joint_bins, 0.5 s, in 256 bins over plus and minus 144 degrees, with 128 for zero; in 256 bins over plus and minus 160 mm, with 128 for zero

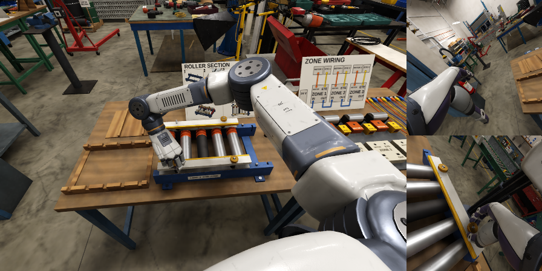R joints 91 17 -112 73 121 -98 -141, 492 -111 134, 0 0 -100, -97 -23 0, 24, tips 15 29 124, 24 67 125, 6 67 125, -10 40 64, -21 39 58. L joints 106 98 -66 129 80 -70 35, 441 395 484, 42 0 -91, -91 0 -42, 96, tips 15 12 123, 21 -106 124, 4 -106 125, -13 -107 122, -28 -104 102. Torso joints 793. Base. Camera 122 -36 655, 61 -31 -72, -45 -89 0

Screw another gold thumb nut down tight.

128 133 129 129 134 135 143 23 128 128 128 128 127 127 128 127 128 128 128 125 128 128 125 128 128 128 128 128 127 128 255 128 128 128 128 128 128 128 128 128 128 128 128 128 128 128 125 128 128 128
